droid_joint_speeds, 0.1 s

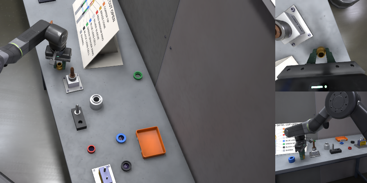R joints -51 55 49 0 76 -24, 524 477 21, 0 0 -100, -97 25 0, 30. Torso joints 334. Camera 510 -647 1582, 19 51 -84, 98 -18 12

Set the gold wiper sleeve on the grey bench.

[0.00, 0.00, 0.04, 0.00, -0.04, 0.00, 0.81, 0.000]
